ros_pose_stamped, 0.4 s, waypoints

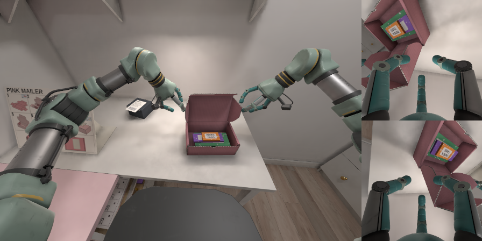R 586 -280 190, 15 48 -86, 2 87 49, 53, tips 0 -34 147, 30 19 146, -29 17 147. L 578 37 188, 20 -46 -86, -11 87 -49, 54, tips 0 34 147, 31 -19 147, -30 -18 146. Base. Camera 110 3 518, 74 3 -67, 5 -100 0
right_pose: {position: {x: 0.5856, y: -0.2796, z: 0.1897}, orientation: {x: 0.030, y: 0.964, z: 0.253, w: 0.070}}
right_gripper: {position: 0.0526}
right_thumb: {thumb_x: 0.0000, thumb_y: -0.0338, thumb_z: 0.1467}
right_index: {index_x: 0.0301, index_y: 0.0189, index_z: 0.1464}
right_middle: {middle_x: -0.0290, middle_y: 0.0168, middle_z: 0.1465}
left_pose: {position: {x: 0.5778, y: 0.0369, z: 0.1884}, orientation: {x: -0.078, y: 0.962, z: -0.246, w: 0.085}}
left_gripper: {position: 0.0540}
left_thumb: {thumb_x: 0.0000, thumb_y: 0.0340, thumb_z: 0.1465}
left_index: {index_x: 0.0307, index_y: -0.0189, index_z: 0.1467}
left_middle: {middle_x: -0.0299, middle_y: -0.0179, middle_z: 0.1464}
base: {forward: 0.0000, left: 0.0000, turn_left: 0.000}

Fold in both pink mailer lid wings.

right_pose: {position: {x: 0.6172, y: -0.2890, z: 0.1854}, orientation: {x: 0.037, y: 0.965, z: 0.252, w: 0.058}}
right_gripper: {position: 0.0523}
right_thumb: {thumb_x: 0.0000, thumb_y: -0.0339, thumb_z: 0.1470}
right_index: {index_x: 0.0288, index_y: 0.0176, index_z: 0.1464}
right_middle: {middle_x: -0.0295, middle_y: 0.0170, middle_z: 0.1469}
left_pose: {position: {x: 0.5995, y: 0.0530, z: 0.1849}, orientation: {x: -0.088, y: 0.962, z: -0.247, w: 0.073}}
left_gripper: {position: 0.0532}
left_thumb: {thumb_x: 0.0000, thumb_y: 0.0336, thumb_z: 0.1466}
left_index: {index_x: 0.0297, index_y: -0.0181, index_z: 0.1467}
left_middle: {middle_x: -0.0298, middle_y: -0.0169, middle_z: 0.1464}
